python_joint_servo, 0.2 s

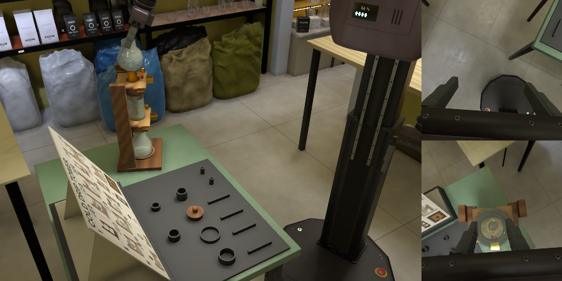R joints 77 105 -75 93 -70 -12 122, 386 -673 446, 32 -32 -89, -71 -70 0, 45. L joints -55 23 -14 144 19 -67 8, 254 198 255, 34 -1 -94, 0 -100 1, 110. Torso joints 896. Base. Camera 1144 289 866, -64 -53 -56, -63 77 0
right.servo_j([1.351, 1.826, -1.304, 1.623, -1.227, -0.203, 2.137])
right.gripper.move(0.045)
left.servo_j([-0.956, 0.394, -0.242, 2.519, 0.330, -1.172, 0.133])
left.gripper.move(0.110)
torso.move(0.896)
base.move(0.000, 0.000, 0.000)

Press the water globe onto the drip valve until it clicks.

right.servo_j([1.347, 1.827, -1.311, 1.627, -1.215, -0.204, 2.140])
right.gripper.move(0.035)
